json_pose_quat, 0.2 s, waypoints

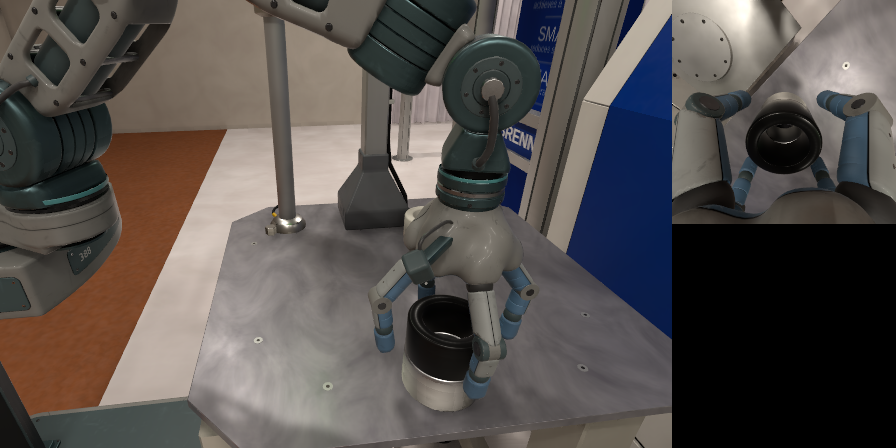R 641 -245 75, 0 0 -100, 0 100 0, 118, tips 0 -69 157, 69 0 158, 0 69 157, -69 0 157. Camera 477 -564 380, 11 88 -45, 99 -13 -1
{"arm": {"position": [0.641, -0.245, 0.075], "rotation": [0.000, 0.000, 1.000, 0.000], "gripper": 0.118, "thumb": [0.000, -0.069, 0.157], "index": [0.069, 0.000, 0.158], "middle": [0.000, 0.069, 0.157], "ring": [-0.069, 0.000, 0.157]}}

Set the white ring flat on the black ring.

{"arm": {"position": [0.641, -0.245, 0.078], "thumb": [0.000, -0.069, 0.158], "middle": [0.000, 0.069, 0.158]}}
